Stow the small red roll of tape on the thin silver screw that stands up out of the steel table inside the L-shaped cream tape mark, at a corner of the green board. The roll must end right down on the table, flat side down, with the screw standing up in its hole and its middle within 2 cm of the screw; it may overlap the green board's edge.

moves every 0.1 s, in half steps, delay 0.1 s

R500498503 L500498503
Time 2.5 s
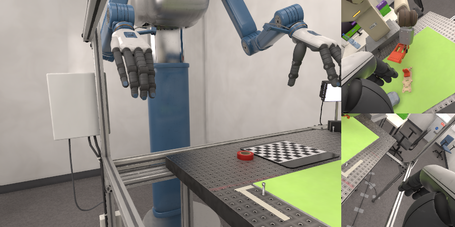C508 R478507420500600500538500408136t521485675i530648677m506649678r482650673l460647646e420457548 L623506446500600500462500592136t521515675i530352677m506351678r482350673l460353646e623452586

E490491
E465470
E434444
E412425
E409423
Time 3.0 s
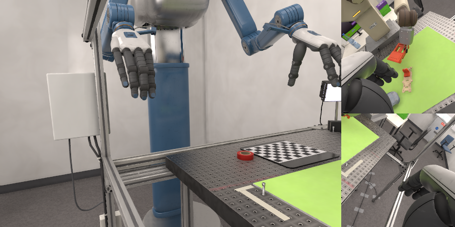C508 R478507420500600500539500408136t521485675i530648677m506649678r482650673l460647646e420457548 L623506446500600500462500592136t521515675i530352677m506351678r482350673l460353646e623452586

E429439
hold
hold
hold
hold
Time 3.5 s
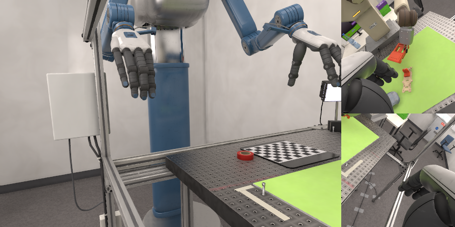C508 R478507420500600500539500408136t521485675i530648677m506649678r482650673l460647646e420457548 L623506446500600500462500592136t521515675i530352677m506351678r482350673l460353646e623452586

hold
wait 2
R517502511t500503501i500497501m500497500r500497500l500498501
R537508520t500506501i500493501m500493500r500493500l500495503
R565512531t500509501i500490501m500490500r500490500l500493504
R584514537t500510500i500490500m500489500r500490500l500494503
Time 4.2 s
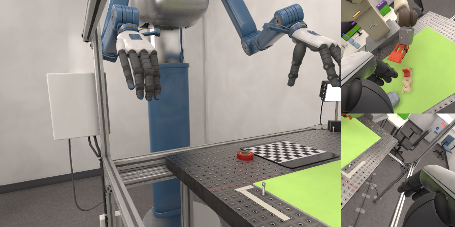C508 R483509422500600500538500408133t521489677i530642678m506644678r482644673l460644648e422457549 L623506446500600500462500592136t521515675i530352677m506351678r482350673l460353646e623452586

R601520544t500510500i500491500m500489500r500490500l501493503e548514509
R603524545t500511500i500491500m500490500r500490500l501494503e529508499
R600526546t500511500i500490500m500490500r500489500l500494502e512502488
R599526548t500501500i500501500m500499500r500494500l499497501e508500480
R598528550t500507500i500498500m500498500r500495500l500495502e515502480
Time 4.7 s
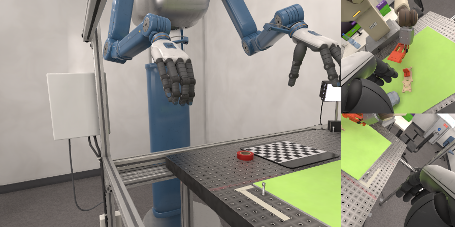C508 R509515433499600500538500408100t521506677i530627678m506627678r482627673l461631653e431460551 L624506447500600500462500592136t521515675i530352677m506351678r482350673l460353646e623452586

R599530548t500501500m500498500r500499500l500496502e519504475
R600528546t500505500m500495500r500497500e520504467
R597530547i500496500m500495500e525504467
R597532547i500496500e528502464
R596536546i500500499m500499500e532500459
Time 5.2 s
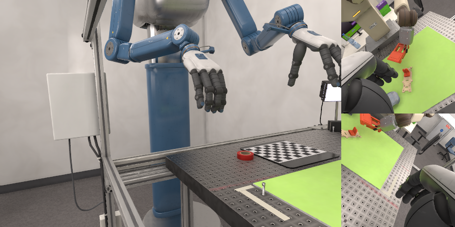C508 R535524445499600500538500408093t521510677i530625678m506623678r482624673l461626655e436461545 L623506447500600500462500592136t521515675i530352677m506351678r482350673l460353646e622452586

R594538544t500511500i500496500m500497500e531498446
R593544543t500501500i500499500m500499500e530496432
R587550541e543498444
R582554538m500501500
R568552535
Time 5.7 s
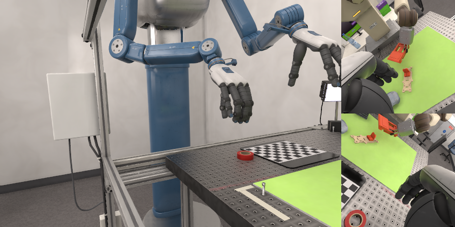C508 R560536456499600500538500408088t521512677i530622678m506621678r482623673l461626655e446461533 L624506446500600500462500592136t521515675i530352677m506351678r482350673l460353646e623452586

R550546530t500499500e552502504
R529534519
R515522511
R505510504
hold
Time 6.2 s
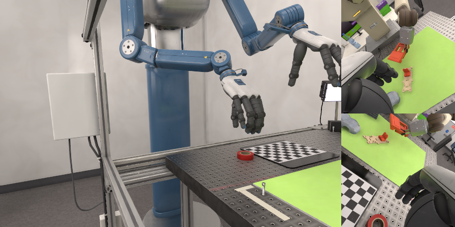C508 R571546461499600500539500408090t521511677i530622678m506622678r482623673l461626655e458461534 L624506447500600500461500592136t521515675i530352677m506351678r482350673l460353646e623452587

hold
hold
R497498503
hold
hold
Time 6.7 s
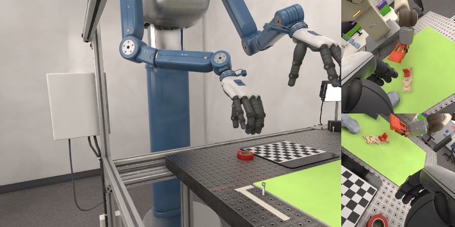C508 R571546461500600500539500408090t521511677i530622678m506622678r482623673l461626655e458462534 L624506447500600500462500592136t521515675i530352677m506351678r482350673l460353646e622452586

R495496502
hold
hold
hold
R497502501 L497500501
R497514501e502516494 L497512501e500516494
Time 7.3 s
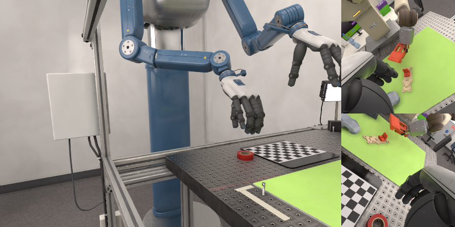C508 R571546461500600500538500408090t521511677i530622678m506622678r482623673l461626655e457462535 L624506447500600500462500592136t521515675i530352677m506351678r482350673l460353646e623452586

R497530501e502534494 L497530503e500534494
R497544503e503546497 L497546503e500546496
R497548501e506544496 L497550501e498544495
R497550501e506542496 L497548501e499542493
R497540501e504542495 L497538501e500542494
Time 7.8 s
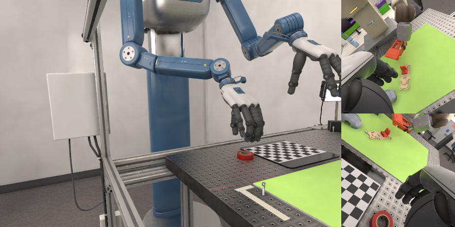C508 R570555462500600500538500408090t521511677i530622678m506622678r482623673l461626655e458470535 L624515447500600500462500592136t521515675i530352677m506351678r482350673l460353646e622460587

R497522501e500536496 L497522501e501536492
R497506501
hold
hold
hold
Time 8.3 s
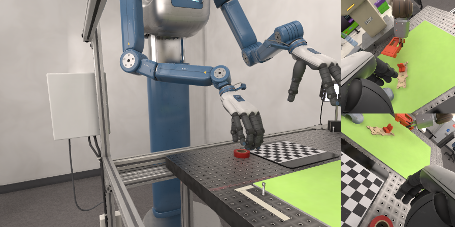C508 R571561461500600500538500408090t521511677i530622678m506622678r482623673l461626655e457477535 L624521447500600500462500592136t521515675i530352677m506351678r482350673l460353646e623467587

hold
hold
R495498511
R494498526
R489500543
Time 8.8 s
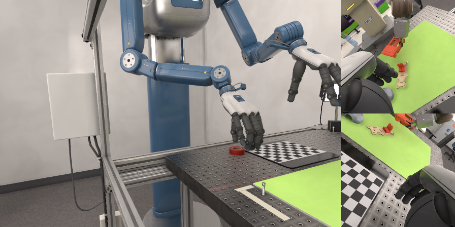C508 R570561462500600500538500408090t521511677i530622678m506622678r482623673l461626655e457477535 L624521447500600500462500592136t521515675i530352677m506351678r482350673l460353646e622467586

R488504556 L497496503
R485508561
R487512557
R488526538e494500515
R492540518t500502500i500498500m500498500r500498500
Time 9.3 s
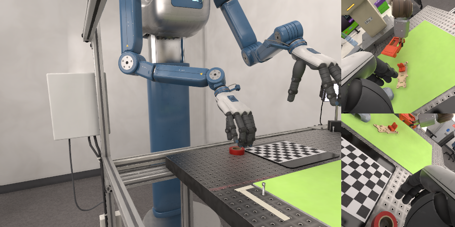C508 R568562475500600500538500408090t521511677i530622678m506622678r482623673l461626655e453478545 L624521447500600500462500592136t521515675i530352677m506351678r482350673l460353646e622467586

R495540502t500503500m500499500l500498500
R498530499t500507500i500496500m500498500r500494500l500493500
R496518498t500502500i500498500m500497500r500498500l500499500
R497510501t500504500i500495500m500495500r500496500l500498499
R497504503i500495500m500495500r500496500l500497500
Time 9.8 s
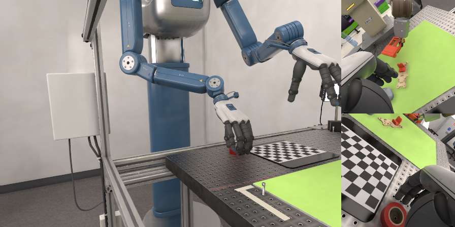C508 R567571477500600500538500408082t522516677i530619678m506620678r482619673l461621656e454478545 L624521446500600500462500592136t521515675i530352677m506351678r482350673l460353646e622467586

Rt500504500i500498500m500499500
Rt500511499i500495499m500498499l500498500
Rt500501500i500497500m500497500r500498500l500498500
Rt500502500i500494500m500493500r500495500l500495500
Rt500502500i500493500m500491500r500492500l500493500
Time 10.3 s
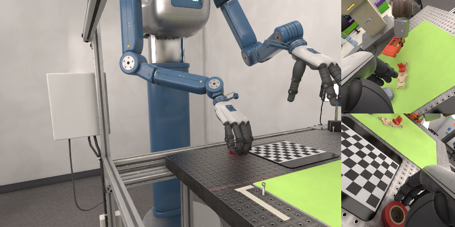C508 R567572477500600500539500408068t522524676i530612678m506614677r482615673l461618655e455478545 L624521447500600500462500592136t521515675i530352677m506351678r482350673l460353646e622467586

Rt500508500i500491500m500490500r500490500l500490500
Rt500510500i500490500m500490500r500489500l500490500
Rt500510500i500490500m500490500r500489500l500489500
Rt500504499i500499499m500500499r500497500l500497500
Rt501512498i500497499m500500499
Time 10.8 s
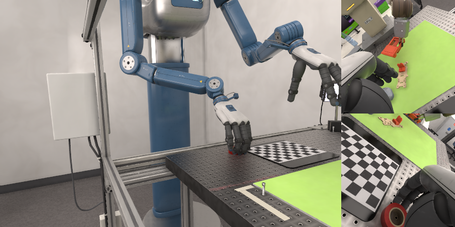C508 R567572477500600500538500408055t521526677i530603678m506602678r482600673l461603655e455478545 L624521447500600500462500592136t521515675i530352677m506351678r482350673l460353646e622467586

Rt501519496i500494498m500499498
Rt501517497i500491499m500496499
Rt501518497i500488498m500492498r500498500l500498500
Rt501517497
hold
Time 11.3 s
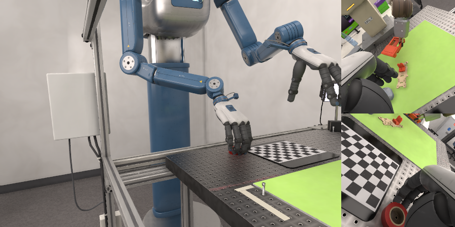C508 R567572477500600500538500408054t521529676i530604678m506604678r482599673l461602655e455478545 L624521447500600500462500592136t521515675i530352677m506351678r482350673l460353646e622467586

Ri499488498m500493499
hold
R498488499
R497470497
R495452481
R493438454
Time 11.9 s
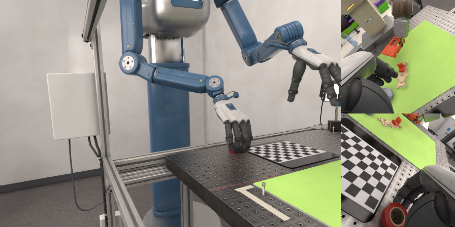C508 R567569477500600500538500408054t521529676i530604678m505604678r482598673l461601655e454478545 L624521447500600500462500592136t521515675i530352677m506351678r482350673l460353646e622467586

R492436425501500498500e492494442
R490448405
R488464393502500496500
R485476390
R485482390502500496500e505484420
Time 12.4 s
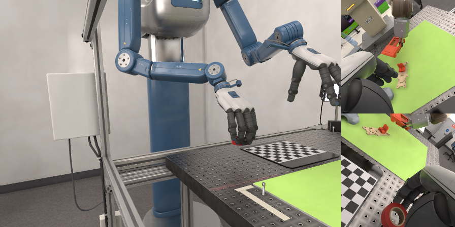C508 R565556457501600500539500408054t521529676i530604678m505604678r482598673l461601655e452476533 L624521447500600500462500592136t521515675i530352677m506351678r482350673l460353646e622467586

R485486392502500496500
R483490389500500494500
R486492388500500494500
R485496385500502494500
R485500385
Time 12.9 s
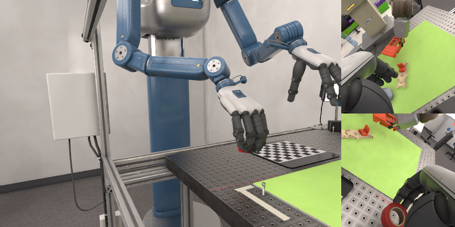C508 R563554428504600503539501408054t521529676i530604678m505604678r482598673l461601655e454471513 L624521447500600500462500592136t521515675i530352677m506351678r482350673l460353646e622467587

R483506389500500496500e528464423
R485508396500500496500
R485510407498502495500
R490512424498502495500
R493512445
